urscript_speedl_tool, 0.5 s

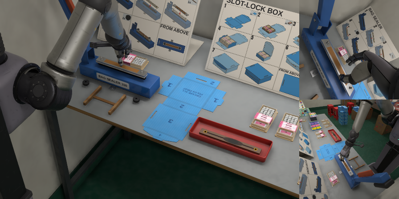R -131 1113 1473, 1 100 0, 20 0 98, 38, tips 13 14 104, 20 65 105, 6 65 105, -8 34 56. Camera 1239, -2 67 75, 100 3 0

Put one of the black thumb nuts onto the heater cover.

speedl(in_tool([-0.035, -0.051, 0.005, 0.00, 0.01, -0.63]), a=5)
rq_move(134)
set_thumb([0.000, 0.000, 0.000])
set_index([0.000, 0.000, 0.000])
set_middle([0.000, 0.000, 0.000])
set_ring([0.000, 0.000, 0.000])
